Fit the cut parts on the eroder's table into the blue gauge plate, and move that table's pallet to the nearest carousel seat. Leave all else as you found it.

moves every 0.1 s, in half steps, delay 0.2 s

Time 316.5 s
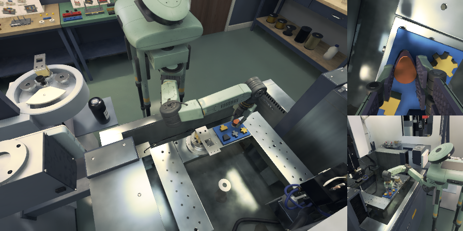C554 R596691382500600500567500426028e511655365

R498502499
R498504501
R498508501
R498510499
R500510500
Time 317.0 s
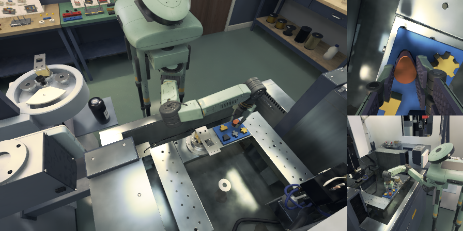C554 R595692382500600500567500426028e510655365

R500510500
R498512499
R498510499
hold
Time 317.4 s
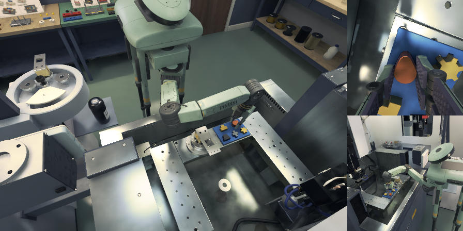C554 R595695382500600500567500426028e510657364

hold
R498502499500500500515
R498500499500500500507
hold
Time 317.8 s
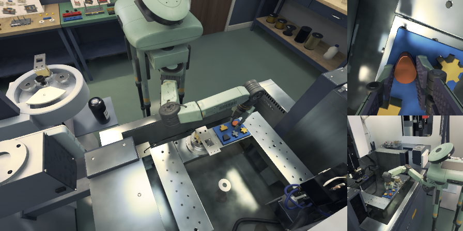C554 R595695382500600500567500426029e510657364

R500498500
hold
hold
hold
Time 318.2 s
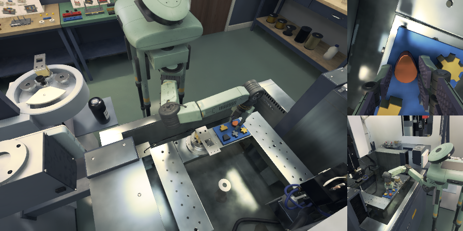C554 R595695382500600500567500426036e510657364

hold
R500486500
R498466499500500500540
R490442499498496501540
R474426497495490503540
R445430496488478505539
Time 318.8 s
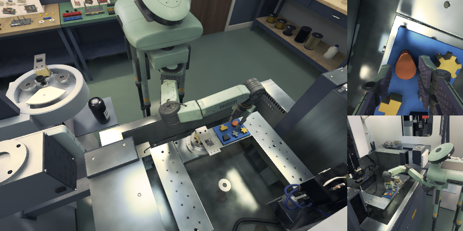C554 R595690382500600500568500426038e510653365

R421446500483468508500e440450526
R409456501480462511500e426452528
R404458502480462513500e427468526
R407456501480462511500e419466535
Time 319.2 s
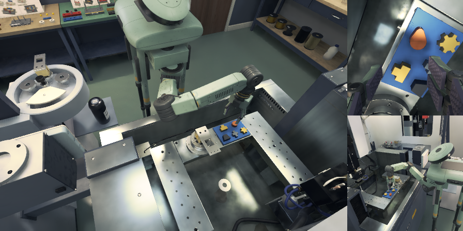C554 R582676381497599489580496440070e498644370

R409456499480462511500e420472537
R412456498482462512500e423482536
R420464496484466512500e426486539
R432472499485472511500e432486540
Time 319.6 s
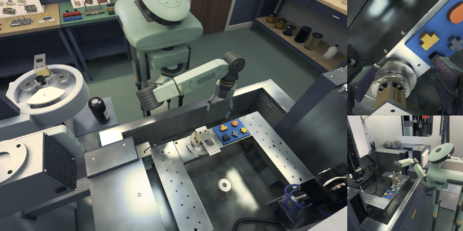C554 R562666381495596473594495466080e481639377

R444478502488478507500e443490537
R463484501492486506500e462492527
R477490500497492505500e477496517
R490496499e490498508
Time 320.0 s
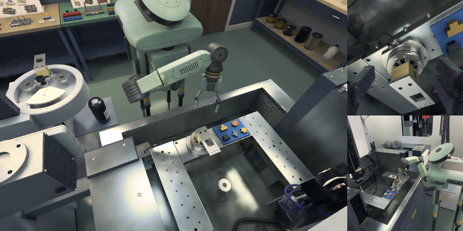C554 R548660381496593462599498486080e468637385

R498498499500498500500
R500500500
hold
hold
